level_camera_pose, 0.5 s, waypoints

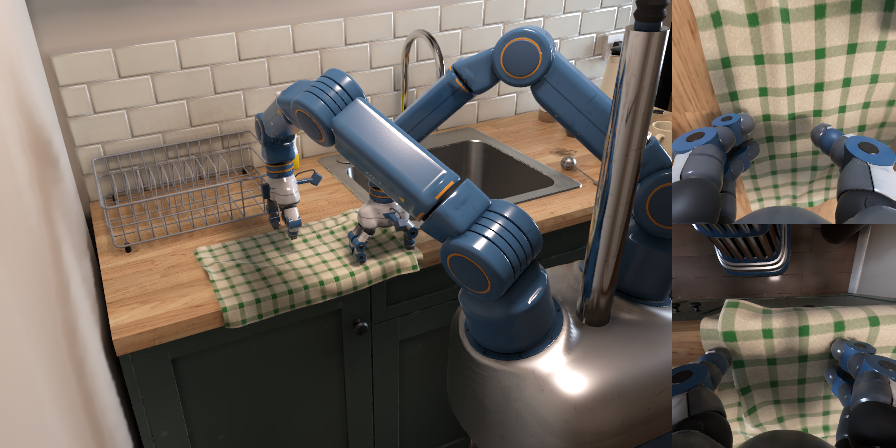R 69 671 1117, -2 100 -1, -95 -2 -31, 91, tips 0 -60 115, 15 54 117, -15 53 117. L -139 644 1188, 4 100 -9, 39 -10 -91, 51, tips 0 37 116, 16 -36 118, -15 -36 118. Camera 1604, -2 48 88, 100 5 0
R517668529498600499405498469091t500500500i500500500m500500500 L465661547504600491539490409051t500500500i500500500m500500500

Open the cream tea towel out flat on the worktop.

R519668530497600499405497469092t500502500i500503500m500501500 L465661547503600492539492408050i501499500m499499500
